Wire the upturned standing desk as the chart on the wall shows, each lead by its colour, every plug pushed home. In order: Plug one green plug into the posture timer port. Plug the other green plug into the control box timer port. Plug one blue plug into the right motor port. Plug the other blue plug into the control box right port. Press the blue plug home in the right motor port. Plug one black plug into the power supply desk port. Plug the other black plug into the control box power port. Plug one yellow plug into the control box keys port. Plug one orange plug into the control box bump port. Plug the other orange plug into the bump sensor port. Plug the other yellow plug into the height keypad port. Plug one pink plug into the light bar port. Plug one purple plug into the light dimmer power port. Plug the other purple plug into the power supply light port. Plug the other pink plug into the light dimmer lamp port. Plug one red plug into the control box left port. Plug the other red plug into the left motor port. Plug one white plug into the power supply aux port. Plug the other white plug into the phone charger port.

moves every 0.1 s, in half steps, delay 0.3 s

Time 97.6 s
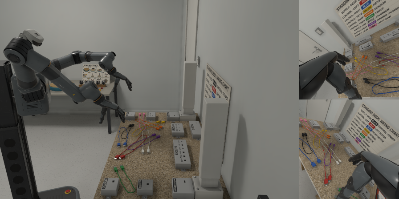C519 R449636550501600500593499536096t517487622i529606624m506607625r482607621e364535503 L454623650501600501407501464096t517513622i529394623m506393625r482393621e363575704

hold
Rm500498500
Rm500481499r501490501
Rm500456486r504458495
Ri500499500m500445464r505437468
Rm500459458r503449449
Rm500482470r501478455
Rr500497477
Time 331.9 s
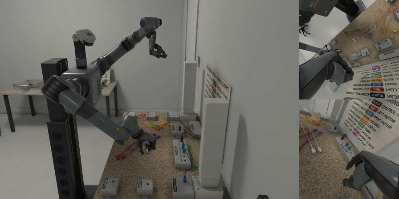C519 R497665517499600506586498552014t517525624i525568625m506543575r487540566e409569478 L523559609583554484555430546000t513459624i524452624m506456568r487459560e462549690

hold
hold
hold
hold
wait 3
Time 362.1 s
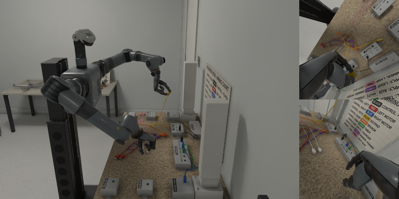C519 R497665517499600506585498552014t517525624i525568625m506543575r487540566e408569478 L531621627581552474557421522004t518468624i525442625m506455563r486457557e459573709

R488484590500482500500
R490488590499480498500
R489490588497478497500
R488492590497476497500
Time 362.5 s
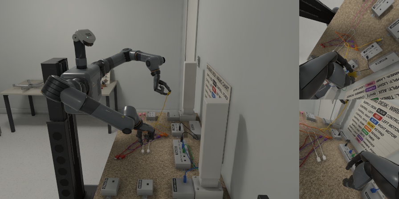C519 R495658532499600506581497558014t517525624i525568625m506543575r487540566e409569478 L531621627581552474557421522004t518468624i525442625m506455563r486457557e458572709

R490494592499476498500
R488496590499476498500
R487496589499474496500e554578513
R485498589499474496500
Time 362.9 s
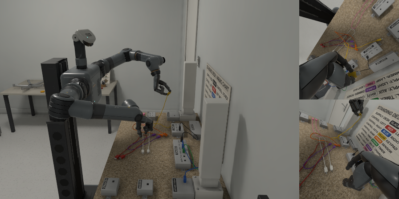C519 R492656551500600504571497570014t517525624i525568625m506543575r487540566e413586474 L531621626581552475557421522004t518468624i525442625m506455563r486457557e458572709

R486502591499476498500
R487504593499476498500
R488506592499474496500
R487506589500474496500
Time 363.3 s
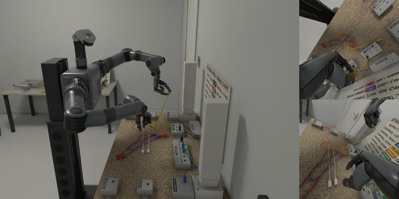C519 R490656570502600503556497582014t517525624i525568625m506543575r487540566e425603476 L531621626581552475557421522004t518468624i525442625m506455563r486457557e459572709

R486506587500476496500
R484510587501478497500
R485514589501478497500
R487518589500480496500
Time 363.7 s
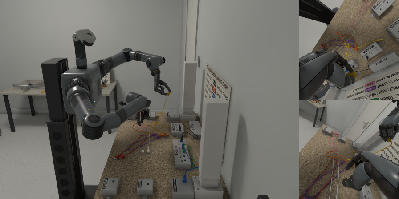C519 R487658590503600503540496592014t517525624i525568625m506543575r487540566e440615485 L531621627581552475557421522004t518468624i525442625m506455563r486457557e459572709

R488522586500482496500
R489528577499486498500e539522562
R490532564500492500500
R493534543
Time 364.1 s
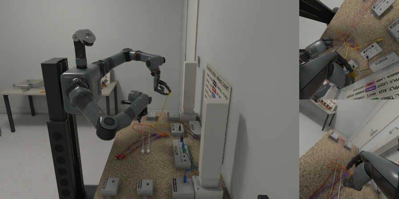C519 R485661609505600503525496597014t517525624i525568625m506543575r487540566e453623498 L531621627581552475557421522004t518468624i525442625m506455563r486457557e459572709

R496532523502500499500
R498518507
hold
hold
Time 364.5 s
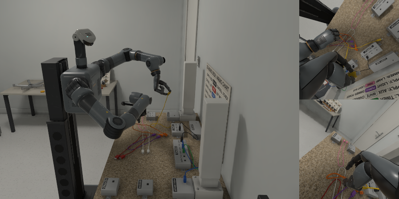C519 R483667620505600503520496598014t517525624i525568625m506543575r487540566e459628510 L531621627581552475557421522004t518468624i525442625m506455563r486457557e459571709

R500500500
hold
hold
Lt503489497i499509497
hold
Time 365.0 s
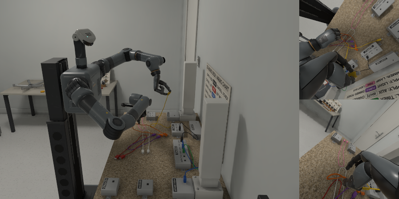C519 R483670621505600503520495598014t517525624i525568625m506543575r487540566e459629511 L531621627581552474557421522004t518468624i525442625m506455563r486457557e459571709

hold
hold
hold
hold
R500506500
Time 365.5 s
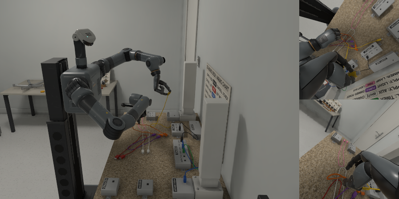C519 R483670621505600504520495598014t517525624i525568625m506543575r487540566e459629511 L531621627581552474557421522004t519468624i525441625m506455563r486457557e459571709

R500514500e490518502
R500520500
R500524500e484526504
R500524500
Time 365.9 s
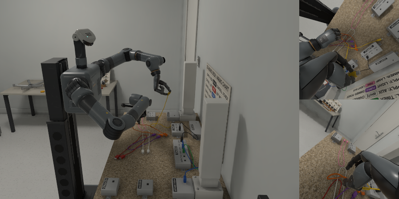C519 R483671621505600504520495598014t517525624i525568625m506543575r487540566e459630511 L531621627581552474557421522004t519468624i525441625m506455563r486457557e459571709

R500520500
hold
hold
R500500500
